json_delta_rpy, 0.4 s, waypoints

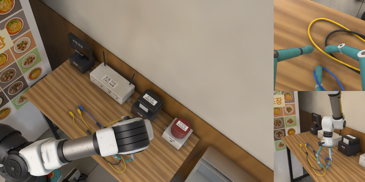R 329 -446 22, -19 -11 -98, 31 94 -17, 38, tips 0 -20 200, 17 10 200, -31 17 201. Base. Camera -18 -569 1335, 48 18 -86, 49 -86 10

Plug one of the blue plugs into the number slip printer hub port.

{"arm": {"position": {"x": 0.5, "y": -0.1, "z": -1.0}, "grip": 0.26, "thumb": {"thumb_x": 0.0, "thumb_y": -0.4, "thumb_z": 0.0}, "index": {"index_x": 0.3, "index_y": -0.3, "index_z": 0.1}, "middle": {"middle_x": -10.5, "middle_y": 7.1, "middle_z": 0.1}}, "base": {"forward": 0.0, "left": -0.1, "turn_left": 0.0}}
